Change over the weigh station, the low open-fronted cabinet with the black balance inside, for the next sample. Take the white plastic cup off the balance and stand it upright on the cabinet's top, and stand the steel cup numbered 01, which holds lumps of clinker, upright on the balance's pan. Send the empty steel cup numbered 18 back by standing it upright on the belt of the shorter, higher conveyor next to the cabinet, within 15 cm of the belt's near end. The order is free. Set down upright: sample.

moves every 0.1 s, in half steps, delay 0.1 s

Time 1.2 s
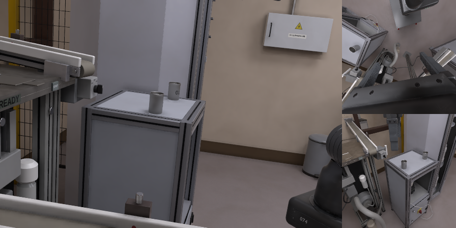C515 R549479489500600500560500420110e640464489

hold
R498502499
R493506497496504500500
R484516491491508501500
R473528486484514502500
R462538482477520503500
R453544478471528503500
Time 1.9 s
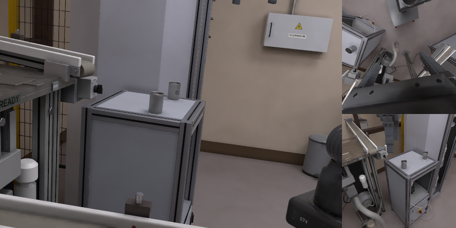C515 R546483488499600493555495417110e639464489

R444548474464536502500e481500494
R432552475456546501500
R425554481450554500500
R419552487444564498500
R410546501440574494500
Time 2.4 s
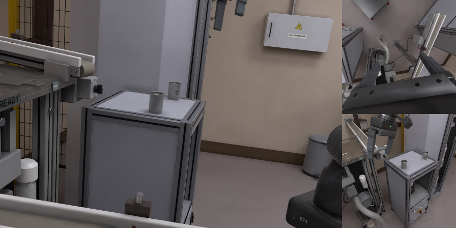C515 R529496481489591460522463410110e633464489

R403542519434582491500
R401540543431588488500
R403538569428594485500
R410540599425598483500
R422546626422600480500
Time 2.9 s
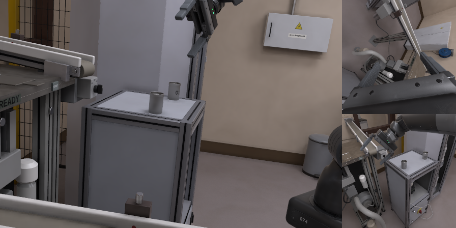C515 R504508489454560435458420457110e625464491

R439556648423600478500
R459566663423598478500e481504524
R484574669424596480500
R503590691417604480500
R526596674425592481500
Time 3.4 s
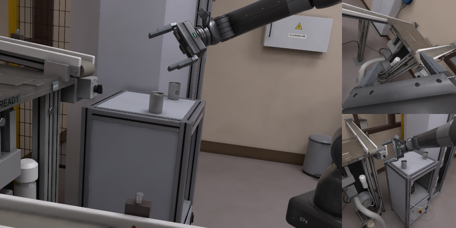C515 R490523526414534463450436558110e618465496

R540586635439576485500e494504524
R551580615449568487500
R552572596458558491500
R544560569466544492500
R536544548476532494500
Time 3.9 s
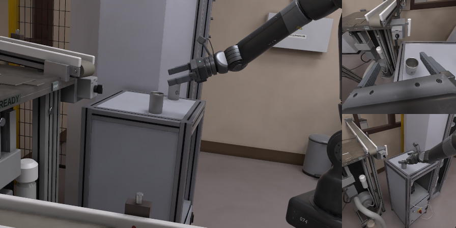C515 R500546563408538508504488599110e615466503

R521524527486520496500
R509510510494508499500
R503502503498502499500
hold
hold
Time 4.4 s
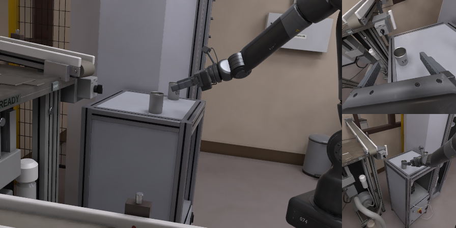C515 R506553570411542518520500598110e615466504

R496502498500500500494
R494506499
R490514502500500500492
R485520504
R478526506500500500492e479510528
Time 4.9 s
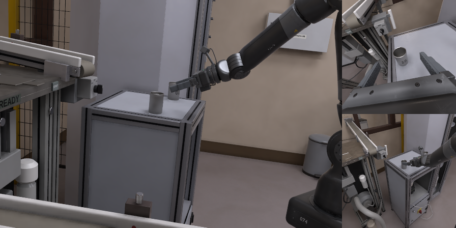C515 R504555570411542518520500598102e612467506

R475526507502500501492
R475526509502500501492
R470526504500498500492
R469526506500500500492
R469522506500500500492
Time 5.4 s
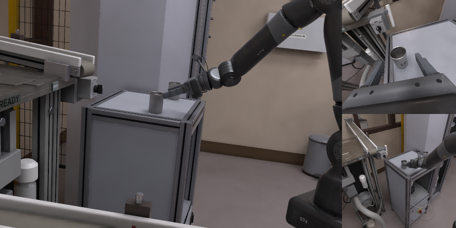C515 R497562572411542517519500598083e604470513

R469520506500500500492
R469520506
R470516504
R474510504
R481506503
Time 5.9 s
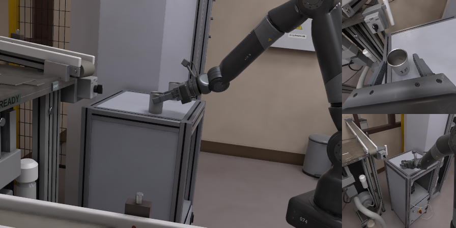C515 R489567574411542518519500598075e598473517

R490504502
R495502502
hold
hold
R500498500500500500492
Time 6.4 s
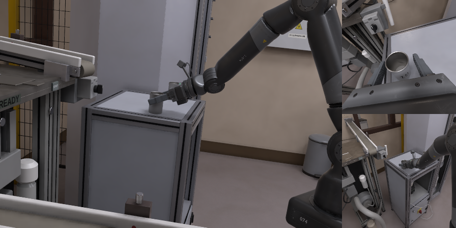C515 R486568574411542518519500598075e596474518

hold
hold
hold
R500500500500500500492
hold
R500500500500500500492
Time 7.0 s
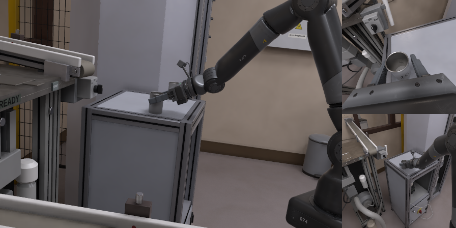C515 R486568574411542518519500598058e596474518

hold
R500500500500500500492
hold
hold
hold
R501492498
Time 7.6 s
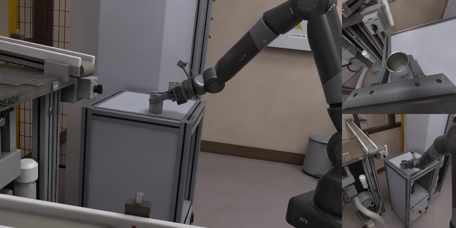C515 R486568574411542518519500598050e596474518

R501484498
R501468498500498500500
R501454498
R500440496501498503500
R499434493501496503500
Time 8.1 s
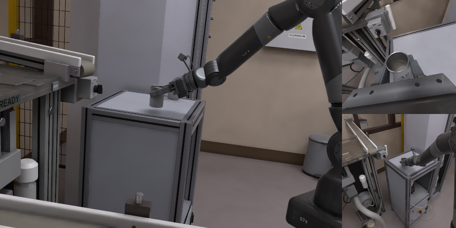C515 R486561574411542517518500598050e599473516

R496430489501496503500
R489430485499496502500
R482432477500494500500
R477432473502494501500
R471434470501496503500
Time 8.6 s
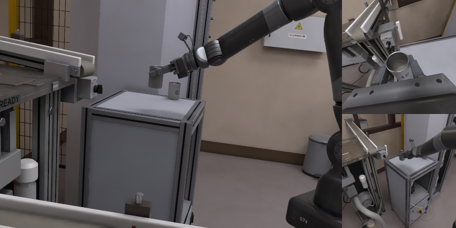C515 R484542570410541513514499599050e606469510

R468434467501496503500
R465440465501496503500
R464444463499496502500
R463450465499496502500
R462454466502494501500
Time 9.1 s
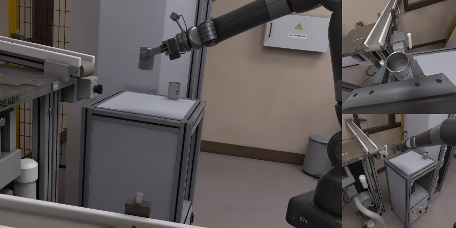C515 R474526560409539510510499599050e608468505

R460462467502494501500
R457466469501496503500
R450468470
R444470467499496502500
R440474468
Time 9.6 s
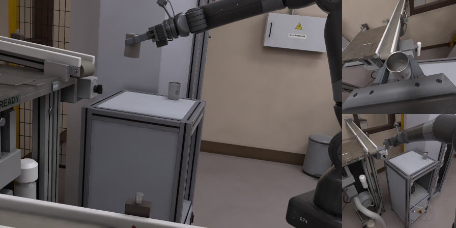C515 R462517551408539506506499600050e604469505

R436474471501496503500
R434480472501496503500e456518512
R433484474502496501500
R433490478502496501500
R434494482499496502500
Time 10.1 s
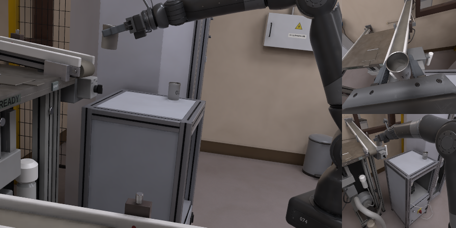C515 R444512544407538503502498600050e593473507

R436498488499498502500
R436498488501498503500
R432500491501498503500
R431502494
R437504495500498500500
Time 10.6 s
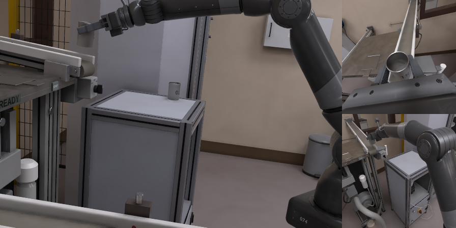C515 R424512541407537501500498600050e573483507

R449504498
R466502498499498502500
R480502500
R490500502
hold
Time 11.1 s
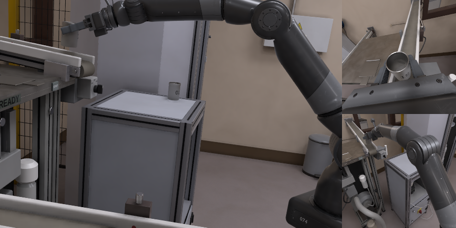C515 R415513540407537499498498600050e565489508

hold
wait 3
R502496501
hold
hold
hold
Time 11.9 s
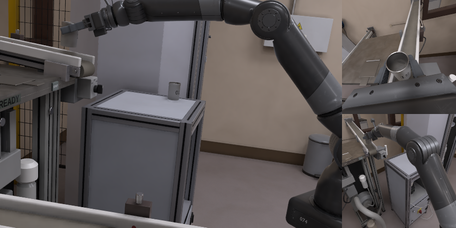C515 R415513540407536499498498600050e565490508

R500500500
R500502500
R500506500
R500508500
R500510500
R500512500
R500512500
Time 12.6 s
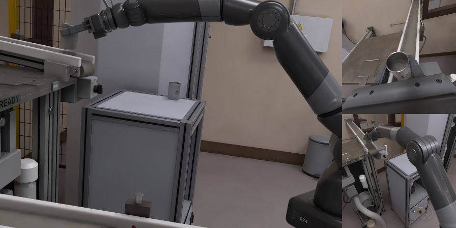C515 R415515540407536499498498600050e565490509

R500510500
R498510499
R498510499
R500510500
R500510500
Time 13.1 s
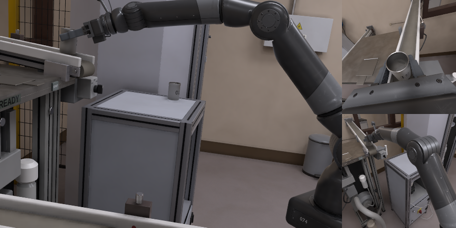C515 R415518540407536499498498600050e565490509

R500510500
R500510500
R500510500
R500510500
R500508500
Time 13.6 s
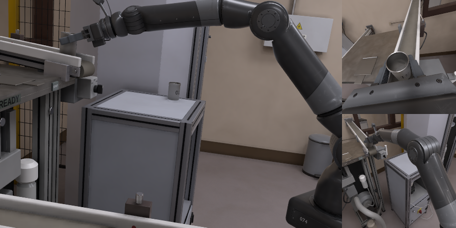C515 R414521540407537499498498600050e565491510

R500510500
R500510500
R500498500
hold
hold
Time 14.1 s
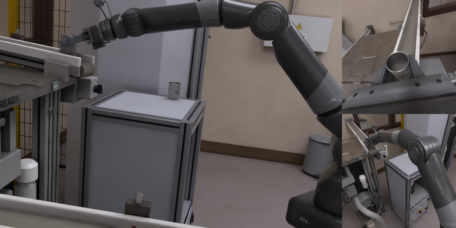C515 R414522540407536499498498600050e565491511

hold
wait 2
R502500501
R500502500500500500530
hold
R500502500
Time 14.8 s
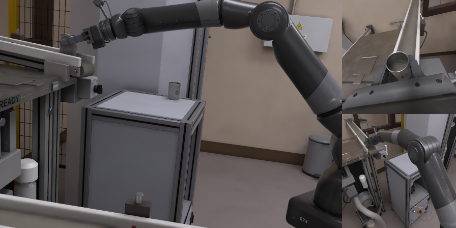C515 R414522540407536499498498600050e565491511

hold
hold
hold
hold
hold
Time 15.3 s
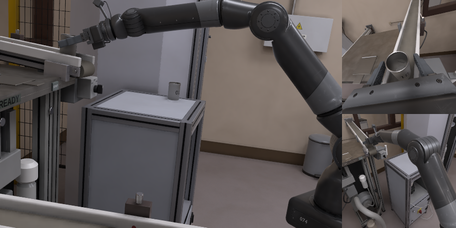C515 R414523540407536499498498600080e565491511

hold
R506498501
R513496499
R526494500500500500504
R535490500500500500508
R547486503
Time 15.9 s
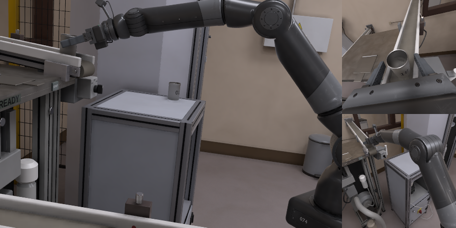C515 R417522540407536499498498600080e567488511

R552482500500500500515
R554478501
R550476500501500498513
R545476502
R538480499500500500507
